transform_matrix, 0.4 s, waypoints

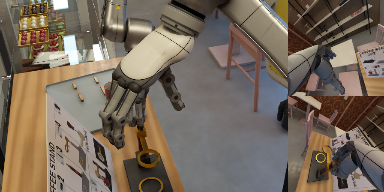R 475 -245 196, 0 0 -100, 77 64 0, 25, tips 15 29 133, 26 70 136, 6 71 135, -11 44 67. L 663 93 506, 0 0 -100, -100 0 0, 104, tips 9 10 133, 25 -112 135, 7 -113 135, -11 -113 131. Base. Camera 921 519 899, -42 -69 -58, -83 56 -7
right matrix: -0.643 0.766 -0.001 0.475 0.766 0.643 0.002 -0.245 0.002 0.001 -1.000 0.196; gripper: 0.025; thumb: 0.015 0.029 0.133; index: 0.026 0.070 0.136; middle: 0.006 0.071 0.135; ring: -0.011 0.044 0.067
left matrix: 0.000 -1.000 -0.002 0.663 -1.000 0.000 0.002 0.093 -0.002 0.002 -1.000 0.506; gripper: 0.104; thumb: 0.009 0.010 0.133; index: 0.025 -0.112 0.135; middle: 0.007 -0.113 0.135; ring: -0.011 -0.113 0.131
base: 0.000 0.000 0.000

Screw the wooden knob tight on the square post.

right matrix: -0.643 0.766 -0.001 0.474 0.766 0.643 0.002 -0.245 0.002 0.000 -1.000 0.196; gripper: 0.033; thumb: 0.014 0.025 0.134; index: 0.026 0.074 0.135; middle: 0.006 0.075 0.135
left matrix: 0.000 -1.000 -0.002 0.663 -1.000 0.000 0.002 0.093 -0.002 0.002 -1.000 0.505
